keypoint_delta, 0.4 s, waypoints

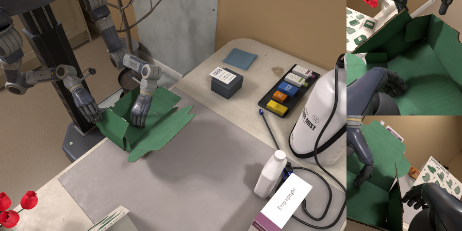R -394 885 757, 26 90 -35, 54 -44 -72, 67, tips 15 6 124, 21 87 125, 4 88 125, -13 88 121, -27 90 109. L -208 951 781, 1 100 0, 52 0 86, 46, tips 14 -17 124, 21 -78 126, 4 -77 125, -12 -79 122, -28 -80 109. Base. Camera 1719, -5 76 64, 100 6 0

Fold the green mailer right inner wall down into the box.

R521502478503498494499501502t500500500i500500501r500500500l500500500 L499509498498499502502501510t499498500i500498501m500499500r500500500l500500500 B500500500
